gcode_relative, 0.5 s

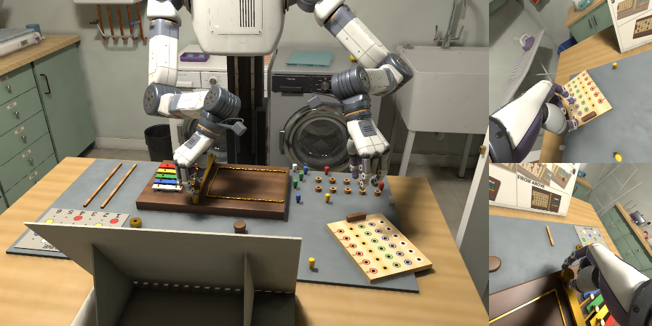R 545 -59 933, 0 0 -100, 67 -74 -1, 4, tips 1 33 125, 30 59 126, 7 44 71, -10 41 64, -21 41 57. L 561 341 988, 0 0 -100, -91 -41 1, 12, tips 11 -26 124, 21 -72 125, 6 -34 78, -12 -67 121, -18 -33 68. Base. Camera 1417 181 1490, -87 -11 -48, -12 99 -2

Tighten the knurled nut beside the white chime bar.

T1 G91 G1 X0.0 Y0.0 Z0.0 A0.0 B0.0 C0.0 S0.0
T1 M100 (thumb) 6.9 -1.5 -2.1
T1 M100 (index) -6.9 4.1 -0.5
T2 G91 G1 X0.0 Y0.0 Z0.0 A0.0 B0.0 C0.0 S11.6
